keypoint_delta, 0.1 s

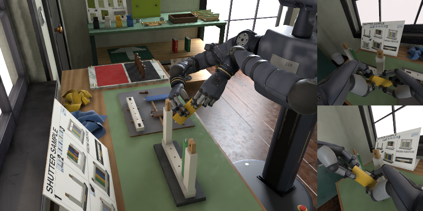R 113 573 877, 50 57 -66, -70 -18 -69, 5, tips 17 40 122, 24 59 125, 6 60 124, -10 43 56, -22 42 51. L 140 515 856, -39 89 23, 49 -1 87, 12, tips 16 -34 123, 23 -60 125, 6 -62 125, -10 -40 66, -21 -39 59. Base. Camera 718, 0 52 85, 100 0 0

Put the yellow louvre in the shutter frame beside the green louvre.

R500500500497499497504501503t501514494i499493497m500494497r500500500l501499500 L498504501496501494502501505t499497500i501504500m500503500r500500499l500500500
